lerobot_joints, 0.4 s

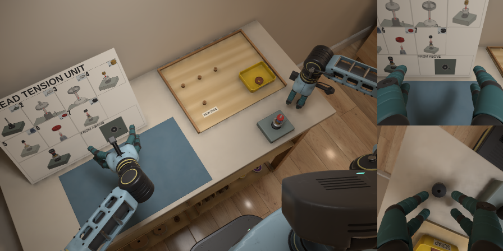R joints 45 79 -57 104 -100 80 83, 420 -406 31, 0 0 -100, -51 86 0, 38, tips 19 -27 131, 19 27 131, -19 27 131, -19 -27 131. L joints 72 69 -87 132 -159 66 -10, 530 222 151, 82 0 -57, 0 -100 0, 112, tips 19 66 131, 19 -66 131, -19 -66 131, -19 66 131. Torso joints 622. Base. Camera 109 214 1062, 36 -21 -91, -50 -86 0
{"right_j1.pos": 44.6, "right_j2.pos": 79.1, "right_j3.pos": -57.1, "right_j4.pos": 104.2, "right_j5.pos": -100.3, "right_j6.pos": 80.4, "right_j7.pos": 83.0, "right_grip.pos": 34, "right_thumb_x.pos": 18.5, "right_thumb_y.pos": -27.3, "right_thumb_z.pos": 130.8, "right_index_x.pos": 18.6, "right_index_y.pos": 27.3, "right_index_z.pos": 131.0, "right_middle_x.pos": -18.6, "right_middle_y.pos": 27.5, "right_middle_z.pos": 131.2, "right_ring_x.pos": -18.6, "right_ring_y.pos": -27.4, "right_ring_z.pos": 131.3, "left_j1.pos": 71.8, "left_j2.pos": 68.7, "left_j3.pos": -86.6, "left_j4.pos": 132.4, "left_j5.pos": -158.7, "left_j6.pos": 65.9, "left_j7.pos": -10.4, "left_grip.pos": 100, "left_thumb_x.pos": 18.5, "left_thumb_y.pos": 66.1, "left_thumb_z.pos": 131.1, "left_index_x.pos": 18.6, "left_index_y.pos": -66.1, "left_index_z.pos": 131.0, "left_middle_x.pos": -18.6, "left_middle_y.pos": -66.1, "left_middle_z.pos": 131.0, "left_ring_x.pos": -18.6, "left_ring_y.pos": 66.1, "left_ring_z.pos": 131.0, "t1.pos": 622.4, "forward.pos": 0.0, "left.pos": 0.0, "turn_left.pos": 0.0}

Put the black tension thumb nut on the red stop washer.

{"right_j1.pos": 43.4, "right_j2.pos": 79.2, "right_j3.pos": -57.7, "right_j4.pos": 103.6, "right_j5.pos": -100.8, "right_j6.pos": 78.5, "right_j7.pos": 82.5, "right_grip.pos": 34, "right_thumb_x.pos": 18.5, "right_thumb_y.pos": -27.2, "right_thumb_z.pos": 130.8, "right_index_x.pos": 18.6, "right_index_y.pos": 27.3, "right_index_z.pos": 131.0, "right_middle_x.pos": -18.6, "right_middle_y.pos": 27.1, "right_middle_z.pos": 131.2, "right_ring_x.pos": -18.6, "right_ring_y.pos": -27.5, "right_ring_z.pos": 132.0, "left_j1.pos": 71.8, "left_j2.pos": 68.7, "left_j3.pos": -86.6, "left_j4.pos": 132.4, "left_j5.pos": -158.7, "left_j6.pos": 65.9, "left_j7.pos": -10.4, "left_grip.pos": 100, "left_thumb_x.pos": 18.5, "left_thumb_y.pos": 66.1, "left_thumb_z.pos": 131.1, "left_index_x.pos": 18.6, "left_index_y.pos": -66.1, "left_index_z.pos": 131.0, "left_middle_x.pos": -18.6, "left_middle_y.pos": -66.1, "left_middle_z.pos": 131.0, "left_ring_x.pos": -18.6, "left_ring_y.pos": 66.1, "left_ring_z.pos": 131.0, "t1.pos": 622.4, "forward.pos": 0.0, "left.pos": 0.0, "turn_left.pos": 0.0}
